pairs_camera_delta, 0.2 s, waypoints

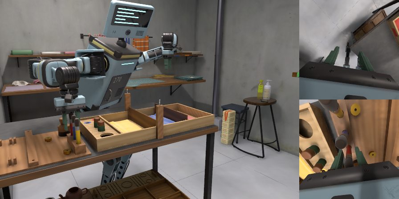R -317 110 915, 1 98 21, -86 11 -50, 36. L 131 -230 1605, 1 98 21, -41 20 -89, 60. Base. Camera 377, -1 -98 -21

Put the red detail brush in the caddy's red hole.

R: position x=+0 y=+0 z=+0 grip=-7 | L: position x=+1 y=+0 z=+0 | base forward=-1 left=+0 turn_left=+0.0
